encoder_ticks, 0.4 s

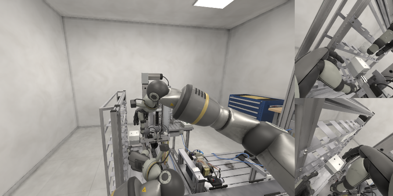R joints 105 32 -69 99 -112 82 -128, 644 -41 367, 0 12 -99, 97 25 3, 66, tips 13 0 105, 20 79 106, 5 78 105, -8 34 56, -18 33 50. L joints 63 2 -68 105 -39 -115 150, 614 -38 287, 97 -17 -20, -17 -99 0, 40, tips 13 -3 105, 13 -75 105, 5 -37 63, -8 -34 56, -18 -32 50. Torso joints 230. Head -9 12. Camera 218 -14 584, 97 -15 -20, -15 -99 0
3238,2417,1265,3170,771,2980,587,66,13,0,105,20,79,106,5,78,105,-8,34,56,-18,33,50,2765,2075,1273,3241,1602,737,3753,40,13,-3,105,13,-75,105,5,-37,63,-8,-34,56,-18,-32,50,230,1950,2179

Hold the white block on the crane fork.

3230,2409,1262,3161,766,2968,586,66,13,0,105,20,79,106,5,78,105,-8,34,56,-18,33,50,2736,2053,1301,3209,1541,750,3750,40,13,-3,105,13,-76,105,5,-37,63,-8,-34,56,-17,-32,50,230,1949,2181
